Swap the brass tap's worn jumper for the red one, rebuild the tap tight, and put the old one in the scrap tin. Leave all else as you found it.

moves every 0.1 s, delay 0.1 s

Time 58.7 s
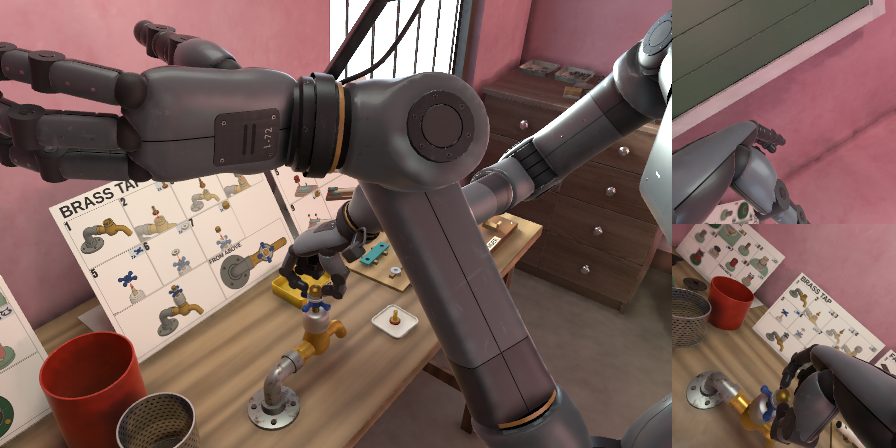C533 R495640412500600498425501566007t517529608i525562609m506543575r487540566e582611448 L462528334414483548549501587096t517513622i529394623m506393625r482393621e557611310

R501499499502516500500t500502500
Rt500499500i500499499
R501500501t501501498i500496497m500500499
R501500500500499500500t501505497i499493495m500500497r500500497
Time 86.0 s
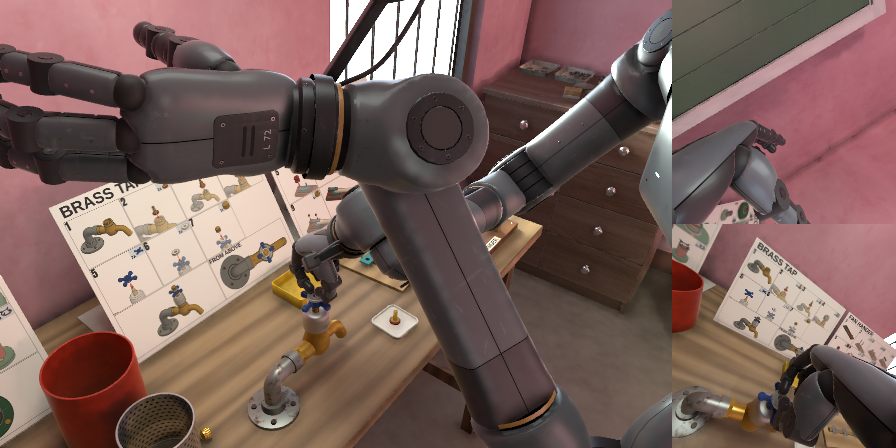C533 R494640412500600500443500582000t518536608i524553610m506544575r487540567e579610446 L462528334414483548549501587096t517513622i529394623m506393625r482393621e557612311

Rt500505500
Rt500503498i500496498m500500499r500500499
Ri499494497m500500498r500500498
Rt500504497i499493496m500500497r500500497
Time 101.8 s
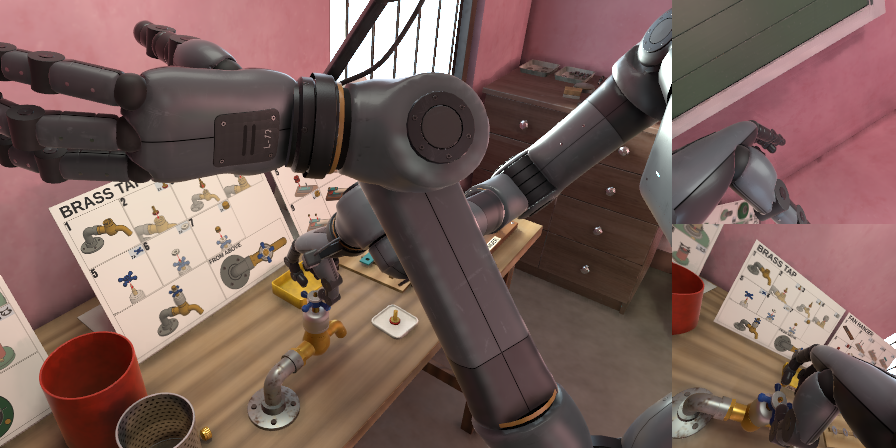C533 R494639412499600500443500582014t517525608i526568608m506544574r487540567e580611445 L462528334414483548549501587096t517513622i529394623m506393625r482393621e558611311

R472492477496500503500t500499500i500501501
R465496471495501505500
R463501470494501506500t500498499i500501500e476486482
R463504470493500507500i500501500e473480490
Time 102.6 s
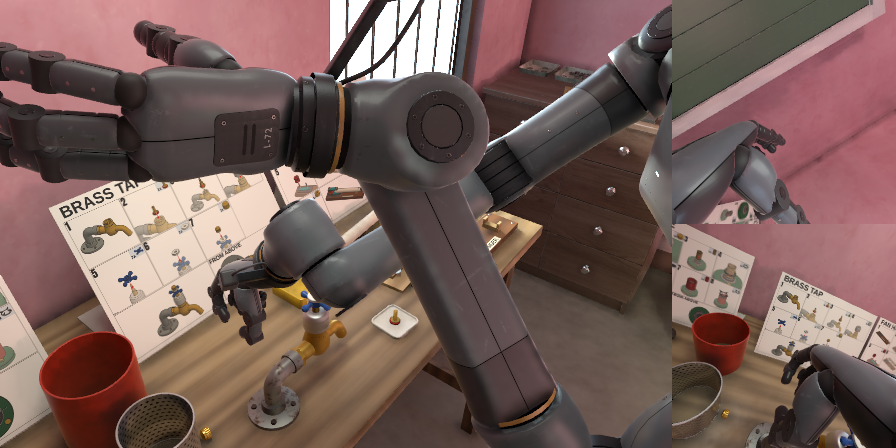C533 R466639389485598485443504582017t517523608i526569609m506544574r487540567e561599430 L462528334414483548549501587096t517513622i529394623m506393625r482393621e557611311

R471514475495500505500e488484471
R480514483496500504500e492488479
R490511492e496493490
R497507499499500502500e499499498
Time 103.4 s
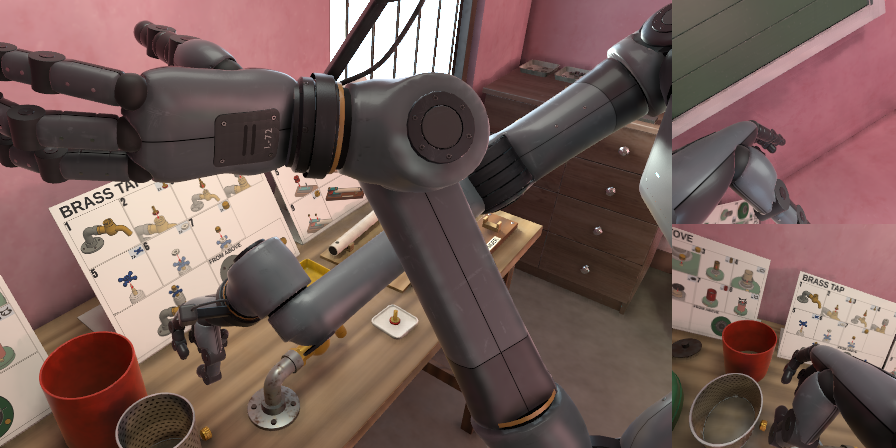C533 R454645379479595478443507582017t517523608i526570609m506544574r487540567e555592418 L462528334414483548549501587096t517513622i529394623m506393625r482393621e557612311

Rt500498502i500503504
Rt500491510i501512512
Rt499477515i502525515
Rt499469511i502527510
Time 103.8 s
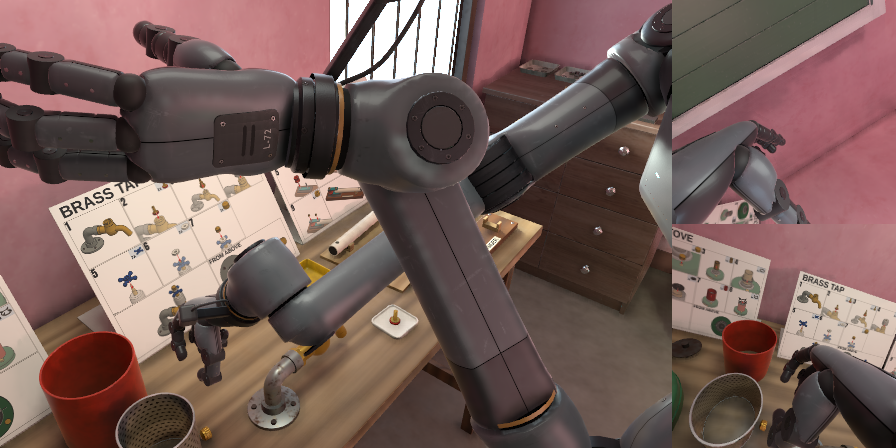C533 R454645379479595478443506582027t517518614i527578618m506544574r487540567e555592418 L462528334414483549549501587096t517513622i529394623m506393625r482393621e557612311

Rt500473504i502521502
Ri501511499
hold
hold
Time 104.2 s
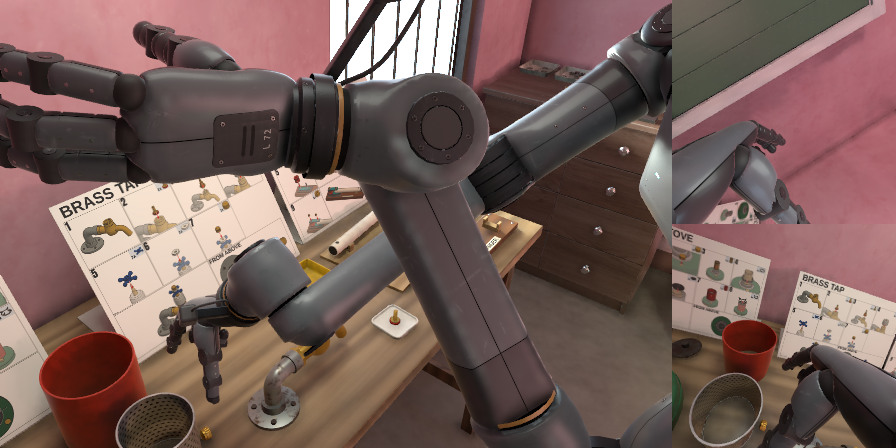C533 R454645379479595478443506582071t517487622i529606624m506544574r487540567e555592418 L462528334414483548549501587096t517513622i529394623m506393625r482393621e557612311

hold
R500504500 L500503500
R500511500e500509499 L500510500e501509498
R500518500e500518500 L500519500e501518498
R500524500e500523500 L500525500e502523500
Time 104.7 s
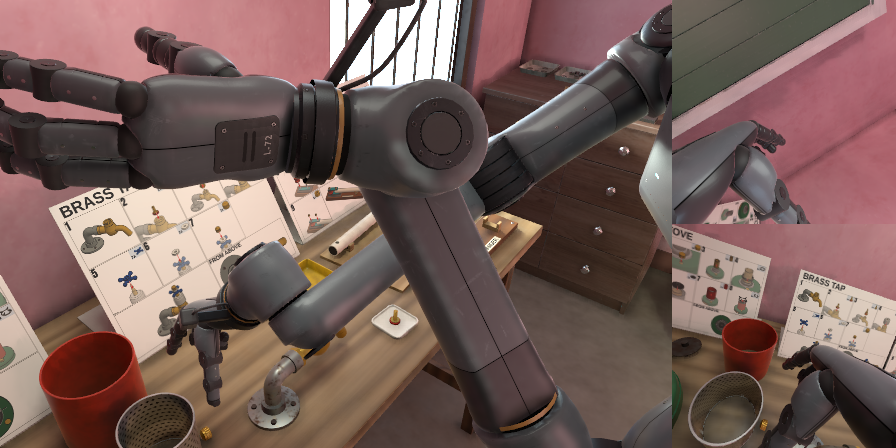C533 R454647379479595478443506582071t517487622i529606624m506544574r487540567e556593417 L462530334414483548549501587096t517513622i529394623m506393625r482393621e558613310

R500525500e501522499 L500525500e503523500
R500523500e501521499 L500522500e502522500
R500520500e500520500 L501519500e500520500
R500519500e500521501 L501520500e499520500
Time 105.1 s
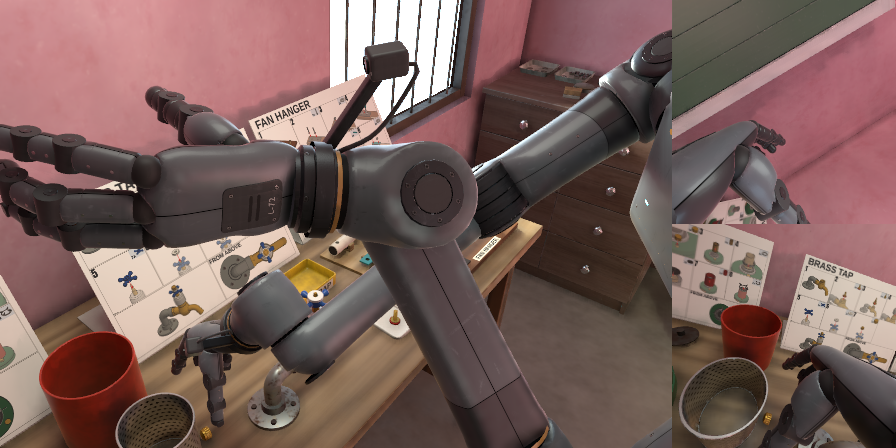C533 R454658379479595478443506582071t517487622i529606624m506544574r487540567e556602417 L462540334414483548549501587096t517513622i529394623m506393625r482393621e559623310

R500519500e500521501 L500520500e499520500
R500516500e500521502 L499516500e496518501
R500509500e499515502 L500508500e494512501
Le497504500
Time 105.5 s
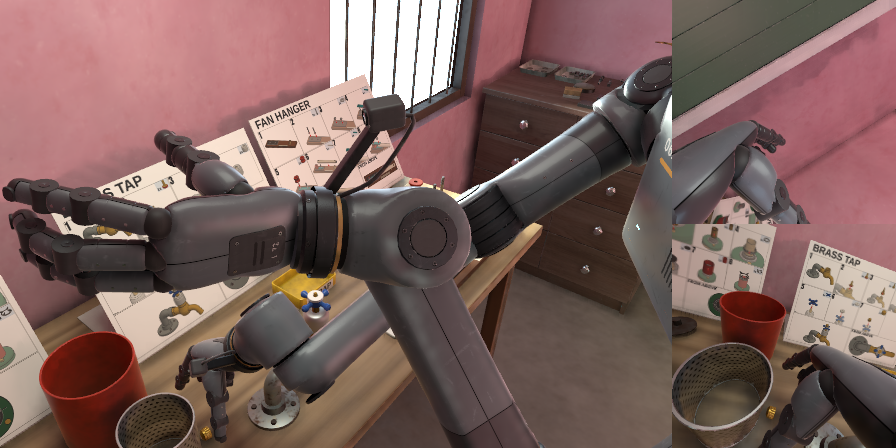C533 R454667379479595478443506582071t517487622i529606624m506544574r487540567e556613417 L462549333414483549549501587096t517513622i529394623m506393625r482393621e557633310

hold
hold
hold
R500505500t500501500i499496501
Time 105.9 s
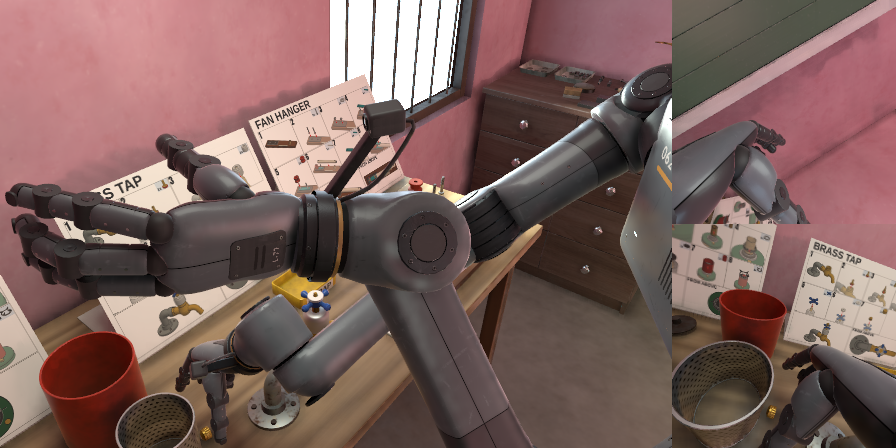C533 R454666379479595478443506582071t517487622i529606624m506544574r487540567e555613417 L462549333414483548549501587096t517513622i529394623m506393625r482393621e557633310

R500509500t500506502i499489502e499499500
R501510500t500512502i498485501e498499502
R500509501t500516501i499488500e499498501
R500509500t500513500i499490499e499498500
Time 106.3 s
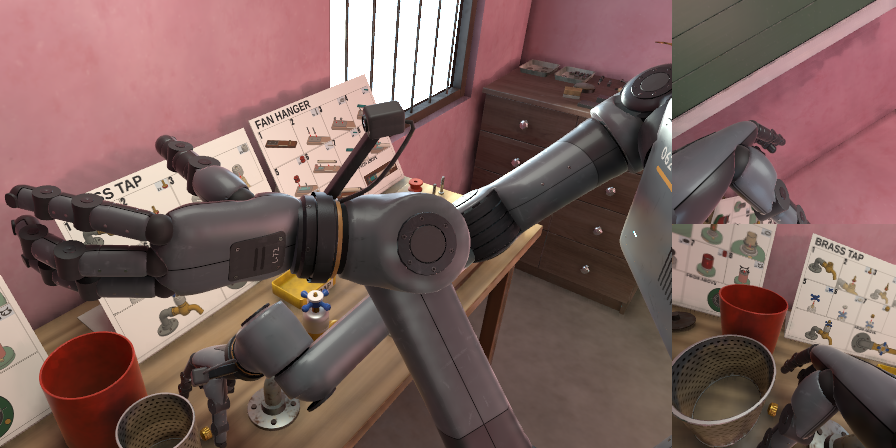C533 R454670379479595478443506582056t517495624i528592625m506544574r487540567e555612417 L462549333414483549549501587096t517513622i529394623m506393625r482393621e557633310

R500508500t500509500i499489500e499498500
R500505500t500510500i499488500
Rt500514500i499488500
Rt500510500i499490500
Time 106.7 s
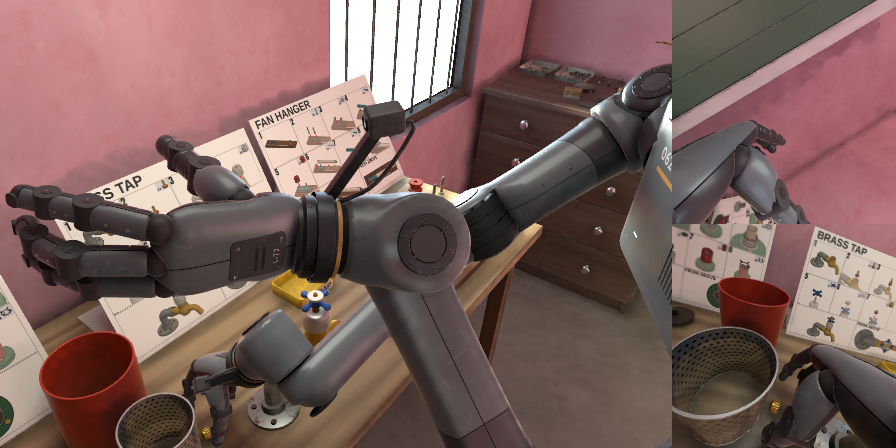C533 R454673379479595478443506582038t517508624i527580625m506544574r487540567e555612417 L462549333414483548549501587096t517513622i529394623m506393625r482393621e557633310

Rt500508500i500495500
Rt500502500i500499500
Rt500503499i499493498r500500499
Rt500500499i500499500r500501500
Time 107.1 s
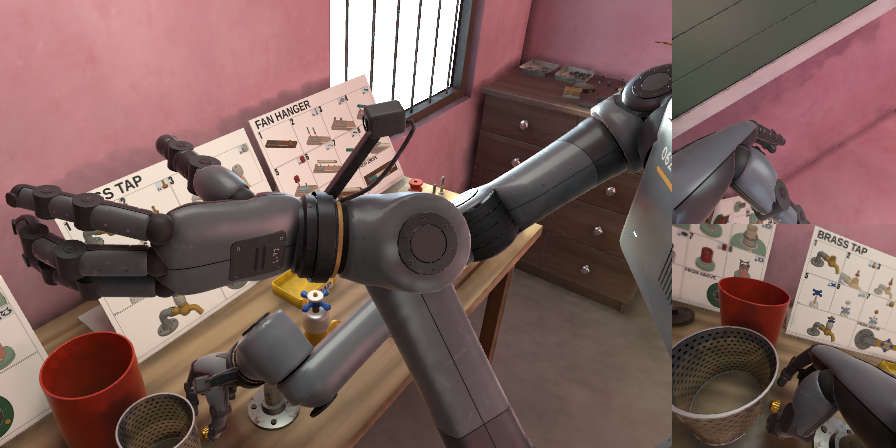C533 R454673379479595478443506582023t517519624i526572625m506544574r487540567e555612417 L462549333414483548549501587096t517513622i529394623m506393625r482393621e557633310

Rt500501500i500499500r500501500
Rt500511499i499492499m500500499r500500499
R501502500500502500500t500500501i500501500m500500501r500499500
R501503500500503500500t500508499i499493499m500500499r500500499e498497497
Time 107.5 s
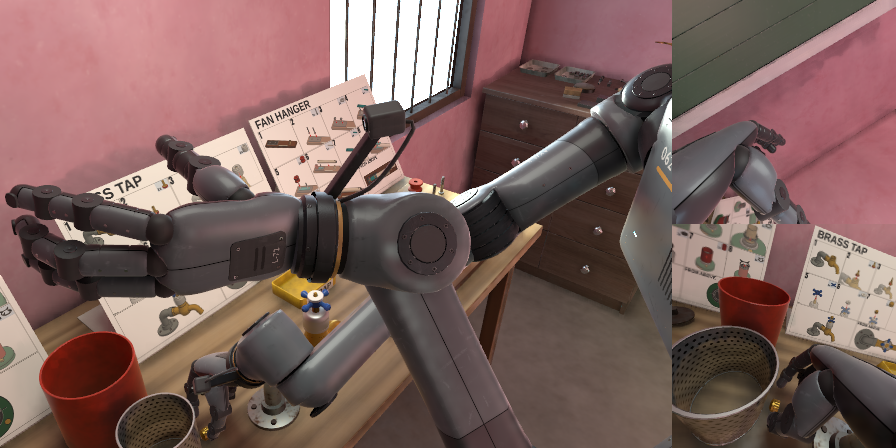C533 R454673379479595478443506582018t517522623i525568624m506544574r487541566e555612417 L462549333414483548549501587096t517513622i529394623m506393625r482393621e557633310

R501503499500504500500t500497500i501506501m500500501r500500501e497495497
R500503500500504500500e497495496
R501504499500504500500e498496494
R501506500500503500500e499496494
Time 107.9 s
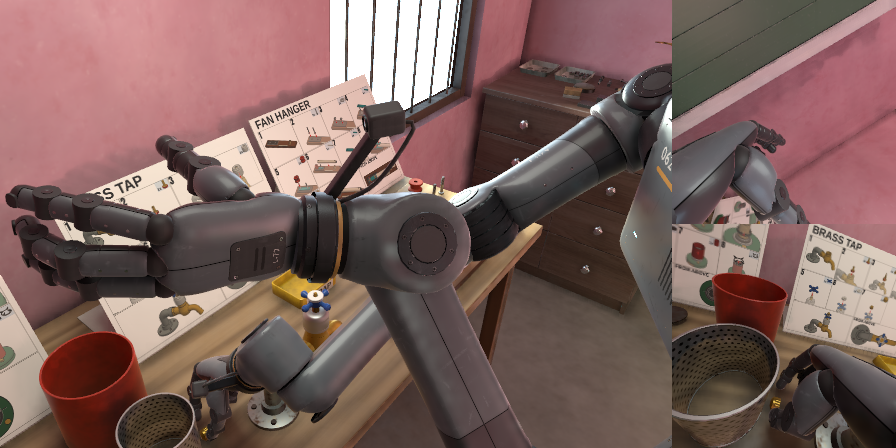C533 R454674379477595479449506586017t517523623i526569625m506544575r487540567e554610415 L462549333414483548549501587096t517513622i529394623m506393625r482393621e557633310

R500507500500502500500e499497494
R500508500e499498495
hold
hold
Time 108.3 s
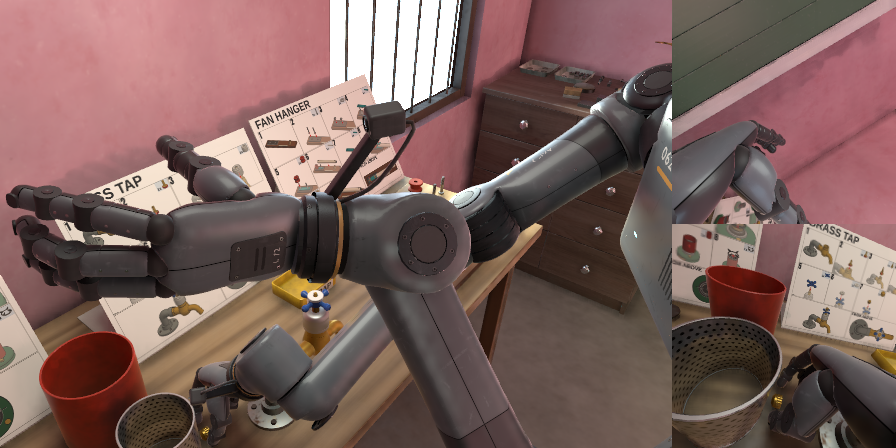C533 R455678379477595480451506587018t517522623i526570625m506544575r487540567e554609413 L462549333414483548549501587096t517513622i529394623m506393625r482393621e557633310

hold
R500501500
R500504500
R500505500e499498499
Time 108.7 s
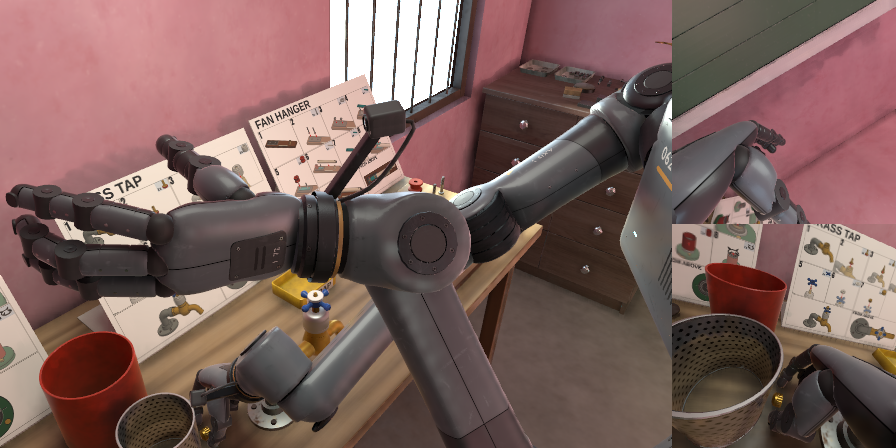C533 R454678379477595480451507587018t517522623i526570625m506544575r487540567e554609413 L462549334414483548549501587096t517513622i529394623m506393625r482393621e557633310

R501504500e498497501
R500503500e498497501
R500500500e501501499
hold
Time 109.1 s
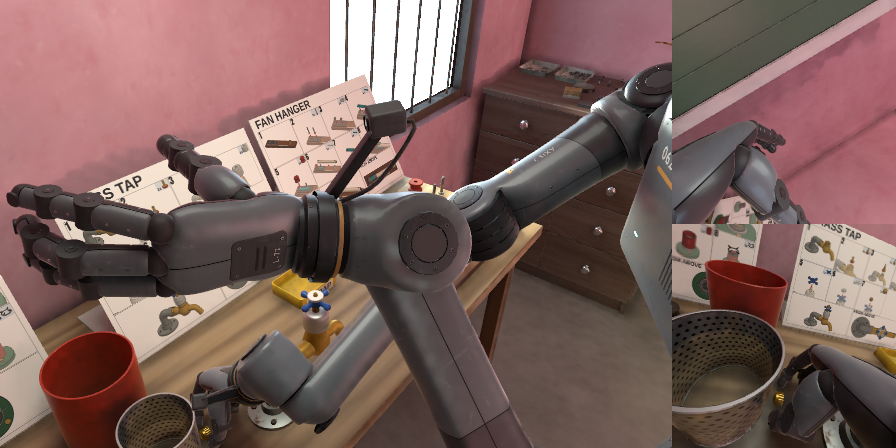C533 R455679379476595480451506587018t517522623i526570625m506544575r487540567e553608413 L463549334414483548549501587096t517513622i529394623m506393625r482393621e557633310

hold
hold
hold
hold
R501500500502500501500t500504500i500496500
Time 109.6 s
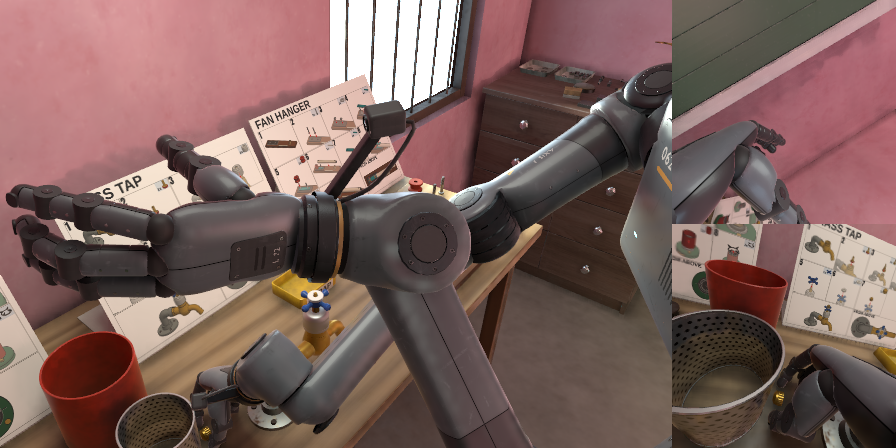C533 R455679379477595480451506587018t517522623i526570625m506544575r487540567e553608412 L462549333414483548549501587096t517513622i529394623m506393625r482393621e557633310

R501500500503500502500
Ri500495500
Rt500503500i500495500
Rt500503500i500495500
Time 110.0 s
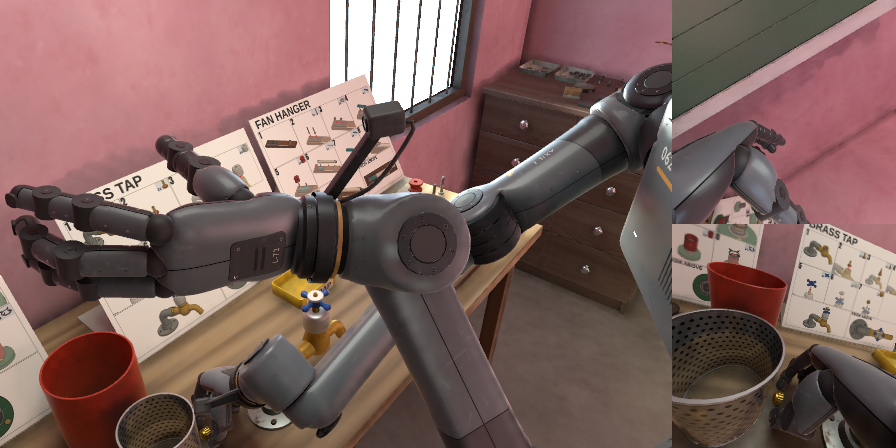C533 R455679379475595482451503587012t517526623i525565625m506544575r487540567e554609412 L462549333414483548549501587096t517513622i529394623m506393625r482393621e557633310

Ri500495500
Rt500503500i500495500
Rt500503500i500495500
Rt500503500i500495500
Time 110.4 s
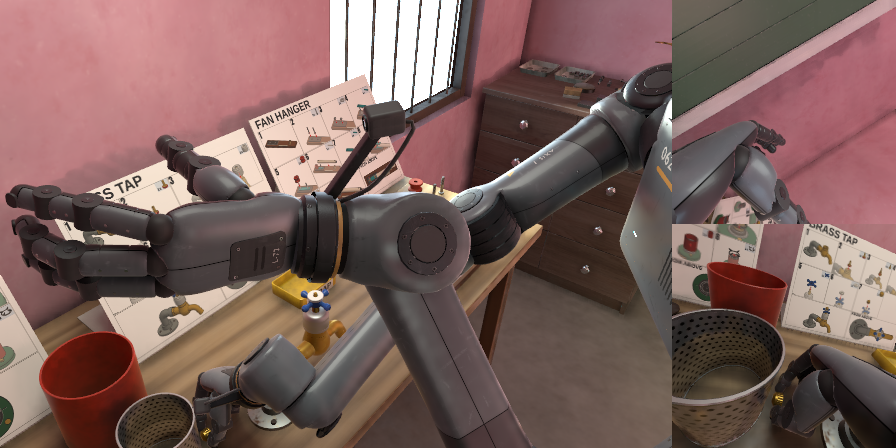C533 R455679379475595482451503587007t517529623i525560625m506544575r487540567e554609412 L462549333414483548549501587096t517513622i529394623m506393625r482393621e557633310

Rt500501500i500497499
Rt500505499i499494497m500500498r500500498
Rt501508498i500491496m500500497r500500497
Ri499492497
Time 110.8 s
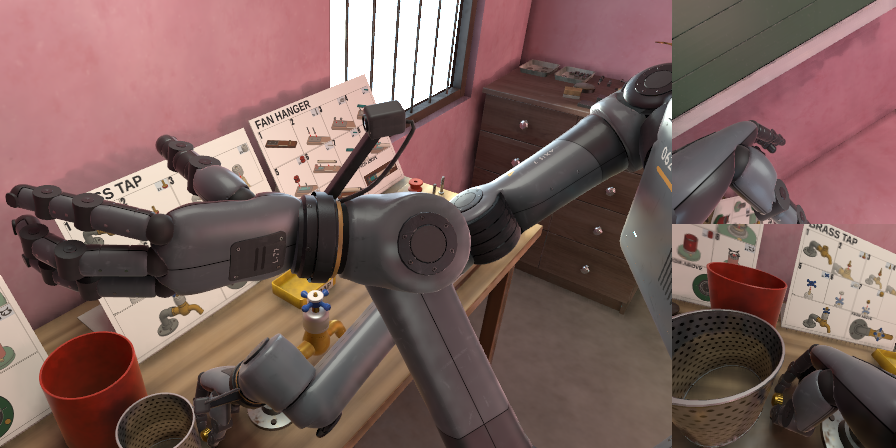C533 R455679379475595482451503587005t517529623i524558624m506544573r487540565e554609412 L462549333414483548549501587096t517513622i529394623m506393625r482393621e557633310

R501496500t501510498i499492498m500500497r500500497e499494503 L500495500e500496500
R500488500m500500497r500500497e499487503 L500488500e500488500
R500479500t502509498m500500497r500500497e499481503 L501480500e499481500
R501474500t502508498i499491497m500500497r500500497e499479505 L501474500e496477501
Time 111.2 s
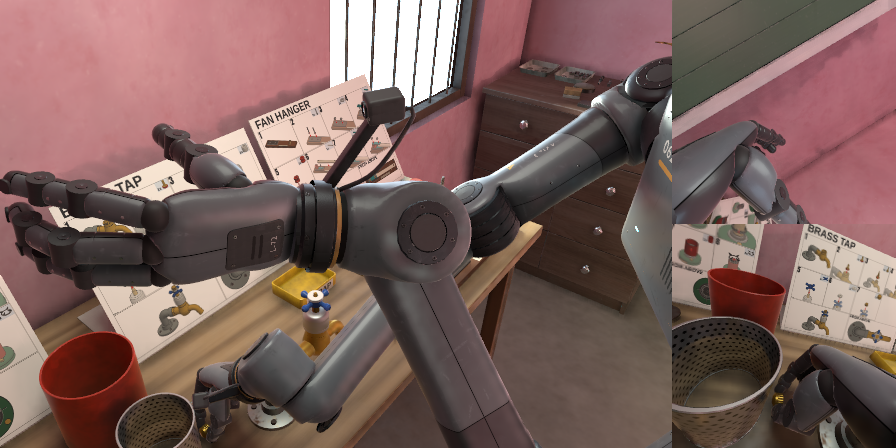C533 R455674379475595482451503587004t516531623i525558625m506544570r487540562e553604413 L462544333414483548549501587096t517513622i529394623m506393625r482393621e557628310

R501475500e499480504 L501475500e497477501
R500480500m500500497r500501497e500480501 L500480501e500480500
R500482501e501481500 L500482501e501481500
R500480500m500500497r500501498e501481500 L500480500e501480500
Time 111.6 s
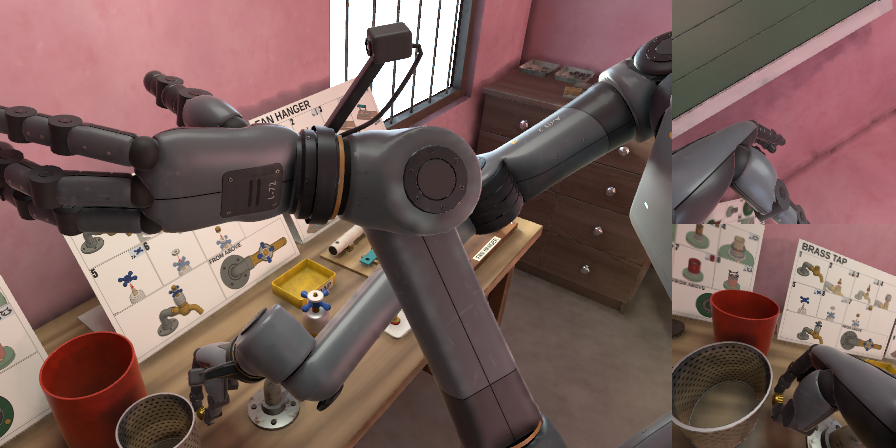C533 R455664379475595482451503587004t516531623i525558625m506544566r487541558e553595414 L462534334414483548549501587096t517513622i529394623m506393625r482393621e556619310

R500480500e500480500 L501479500e501480500
R500484500e501480497 L501483500e503482499
R500491500t503508498m500501498r500501499e501486495 L500491500e505488499
Re501494497 Le504495499
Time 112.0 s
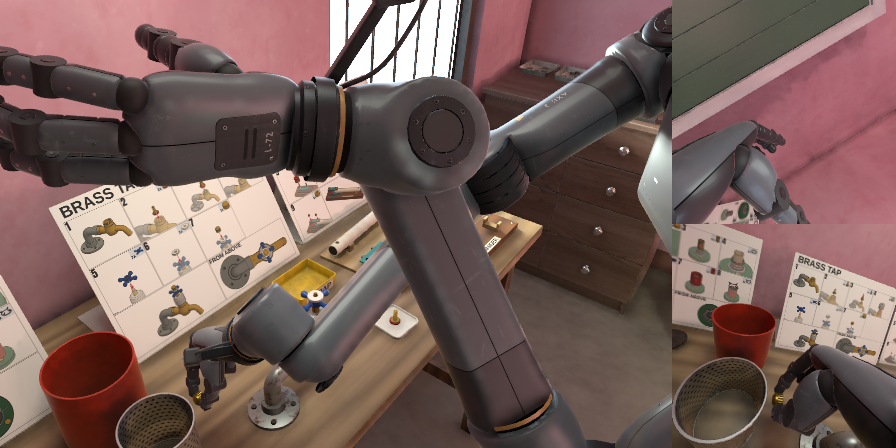C533 R455658379475595482451503587004t516531623i525558625m506544564r487542557e553587413 L463527334414483549549501587096t517513622i529394623m506393625r482393621e557612310

hold
hold
hold
R502489501500499501500
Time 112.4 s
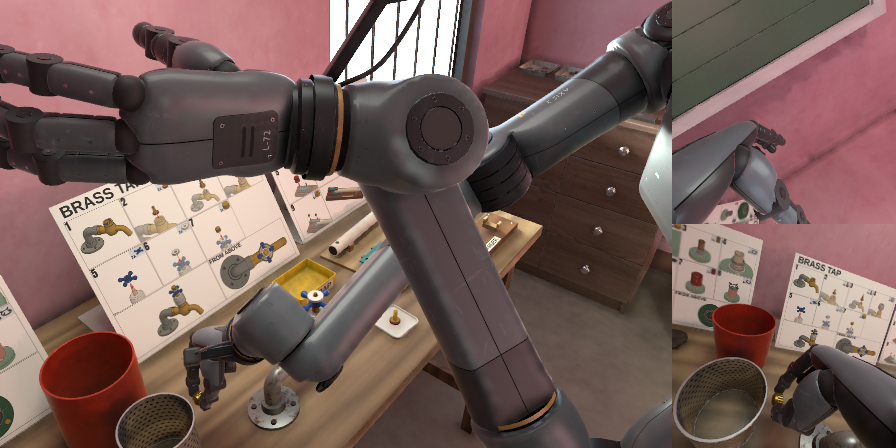C533 R455658379475595482451503587005t517530623i525558625m506545563r486543557e553587413 L462528334414483549549501587096t517513622i529394623m506393625r482393621e557612310

R505480502e493495529
R515475507500497500500e496498544
R524472512500495499500e504504552
R532470518500493499500 L501500501
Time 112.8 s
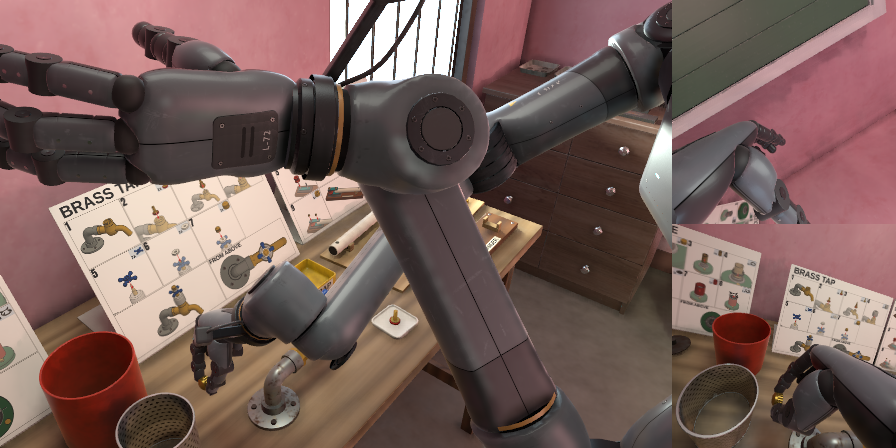C533 R460648381475595481447503585005t517530623i525558625m506545563r486543557e552587430 L462528333414483549549501587096t517513622i529394623m506393625r482393621e557612310

R537469520500492500500
R541471521500492500500
R543475521500491499500e521499550
R545480522500490499500e524496548
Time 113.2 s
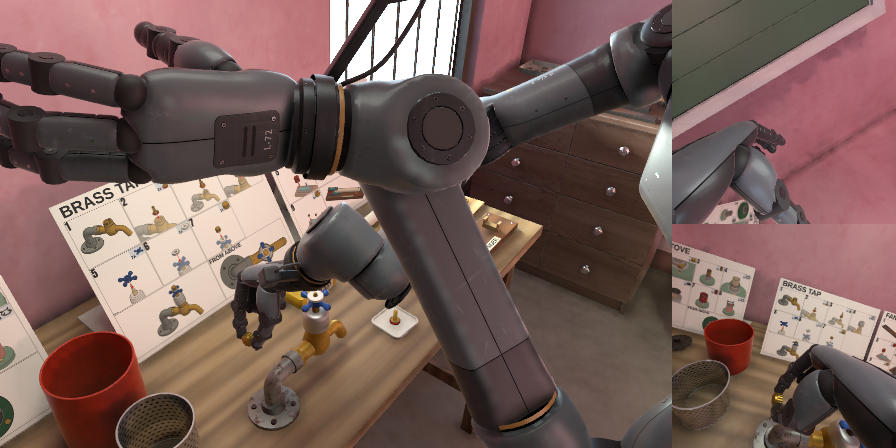C533 R475637389476595478438502579005t517530623i525558625m506545563r486543557e557589448 L462528334414483549549501587096t517513622i529394623m506393625r482393621e557612310

R546483523500491499500e528495546
R547489523500491499500e532495543
R548495523500490499500
R547504523501490499500
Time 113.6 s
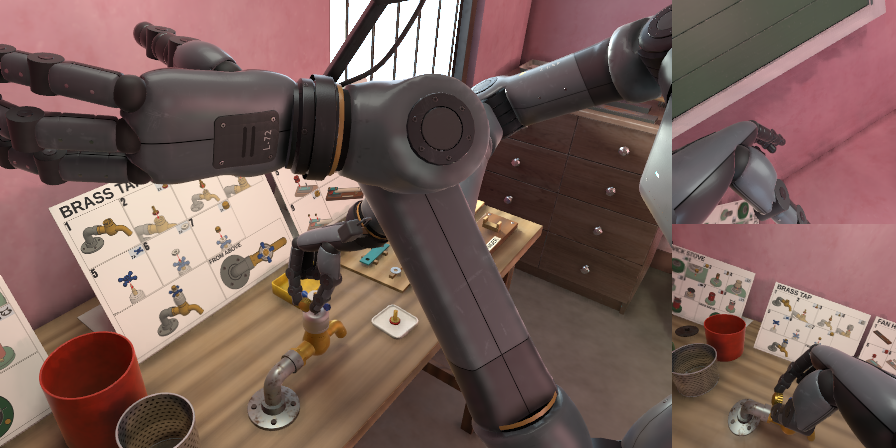C533 R494630399480595475428503569005t517530623i525558625m506545563r486543557e569587468 L462528334414483549549501587096t517513622i529394623m506393625r482393621e558612310

R545513523501490499500
R541525520500490499500
R536535517499490499500e537493522
R528542514500491499500e530496515
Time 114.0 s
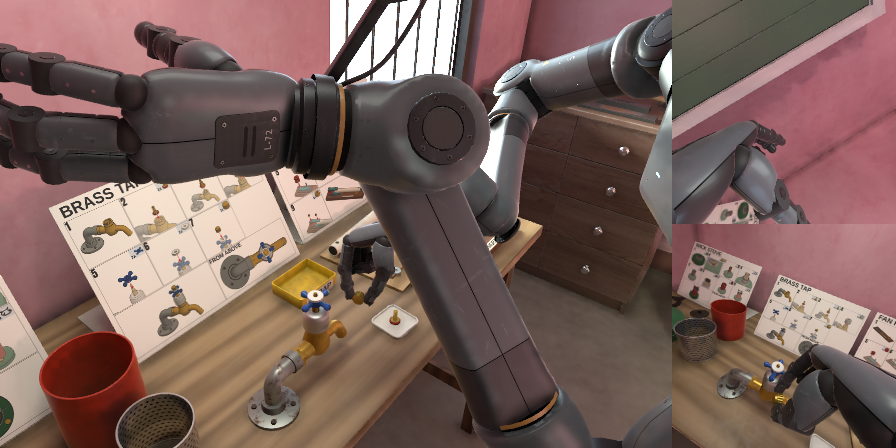C533 R515640409485595473417503556005t517530623i525558625m506545563r486543557e590584485 L463528334414483549549501587096t517513622i529394623m506393625r482393621e557612310

R521547511500491500500e523502507
R514550507500491500500e517507501
R509553505500492500500e511512496
R506551503499493500500e506514493
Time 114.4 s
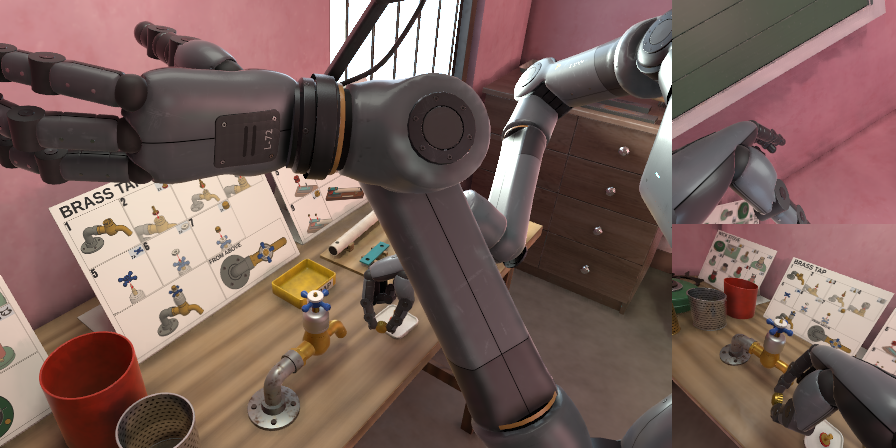C533 R521658413488595472411503546005t517530623i525558625m506545563r486543557e597585487 L462528334414483549549501587096t517513622i529394623m506393625r482393621e557612310

R503547501499494500500
R501535501500496500500
R500521500
R500509500
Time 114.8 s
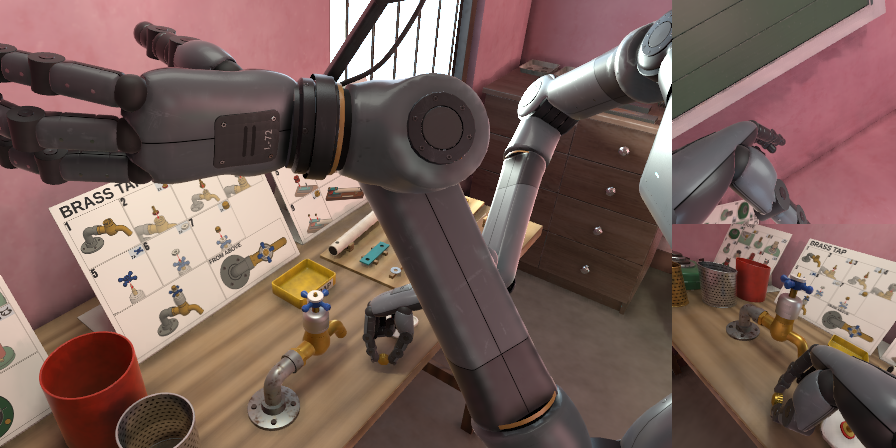C533 R522676414491595471408503539005t517530623i525558625m506545563r486543557e599592483 L462528334414483548549501587096t517513622i529394623m506393625r482393621e557612310

hold
hold
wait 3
R500501500
R500503500
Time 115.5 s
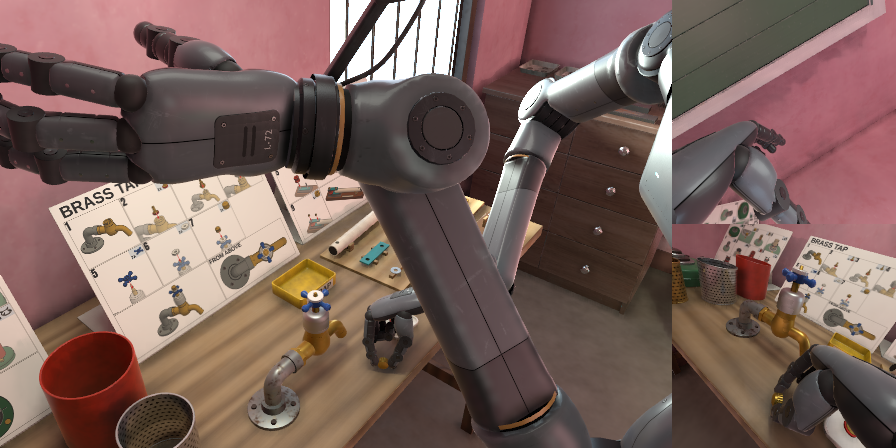C533 R522677413491595471408503539005t517530623i525558625m506545563r486543557e599593483 L462528334414483548549501587096t517513622i529394623m506393625r482393621e557612310

R500504500
R500503500
R500503500
R500503500
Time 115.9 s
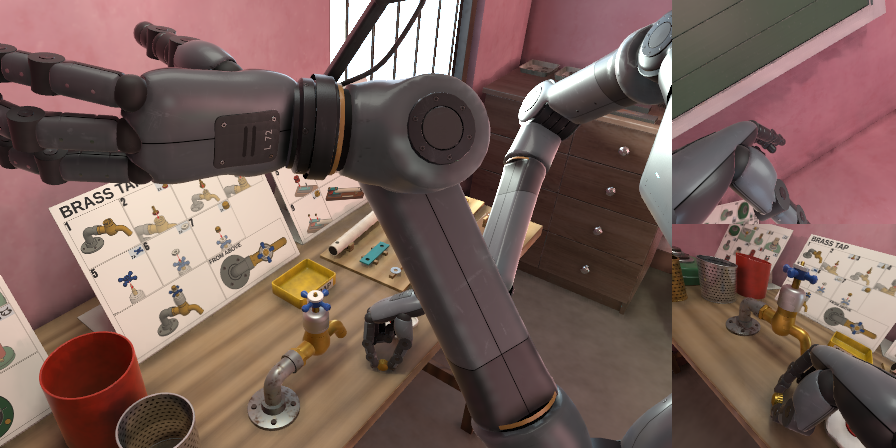C533 R522679414491595471408503539005t517530623i525558625m506545563r486543557e599594482 L462528334414483548549501587096t517513622i529394623m506393625r482393621e557612310

R500500500
hold
R500500500
hold
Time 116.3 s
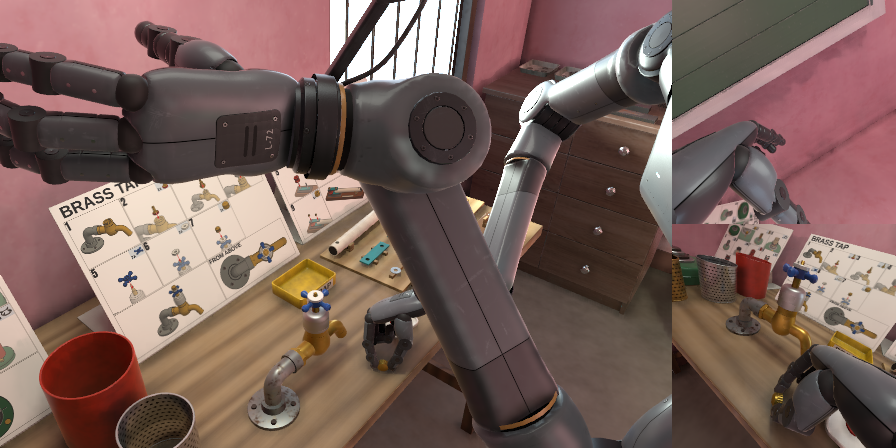C533 R522679414491595471408503539005t517530623i524558625m506545563r486543557e599594482 L462528334414483548549501587096t517513622i529394623m506393625r482393621e557612310

hold
hold
Rt502506498i500492497
Rt501502499i500497499
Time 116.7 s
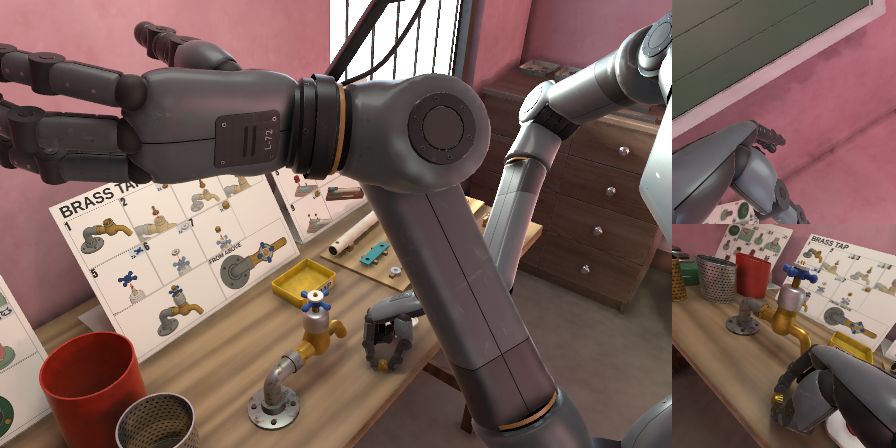C533 R522679414491595471408503539005t517530623i524558625m506545563r486543557e599594482 L462528333414483548549501587096t517513622i529394623m506393625r482393621e557612310

Rt500499500i500501500
Ri500502500
Rt500499500i500502500
Rt500498500i500502500
